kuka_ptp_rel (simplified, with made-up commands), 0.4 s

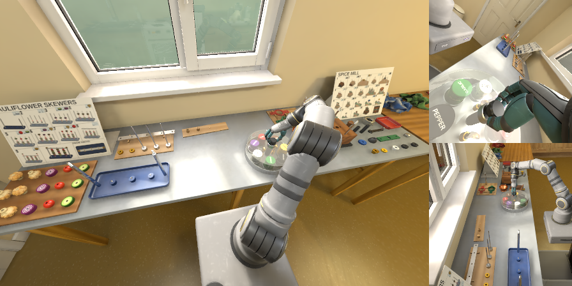R joints 45 34 1 77 31 91 -127, 412 -228 124, 1 0 -100, 22 97 0, 27, tips 12 18 105, 18 58 106, 4 57 105. Torso joints 446. Base. Camera 16 142 635, 64 -13 -75, -20 -98 0

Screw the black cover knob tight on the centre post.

PTP_REL {A1 -2.55, A2 -16.59, A3 -4.15, A4 23.75, A5 10.23, A6 -29.76, A7 26.94}
GRIP(12.0)
SET_thumb({thumb_x 1.2, thumb_y 7.5, thumb_z -3.5})
SET_index({index_x -0.6, index_y -4.4, index_z -2.5})
SET_middle({middle_x -0.3, middle_y -1.3, middle_z -1.2})
